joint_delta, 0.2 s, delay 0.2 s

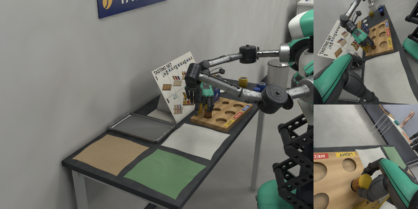R joints 93 15 -85 63 115 -71 -64, 550 50 896, 1 1 -100, -26 97 0, 33, tips 16 19 125, 24 67 126, 7 67 125, -10 43 56, -22 41 51. L joints 91 39 -48 48 98 -107 -76, 595 307 1022, 0 0 -100, 0 100 0, 96, tips 15 12 123, 21 -106 124, 4 -106 125, -13 -107 122, -28 -104 102. Torso joints 210. Base. Camera 523 1688 1676, 16 -89 -42, -99 -17 -3

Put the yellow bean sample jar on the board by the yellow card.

R492501499500496505496485t502520496i499490498m500491497r500500500l501499501
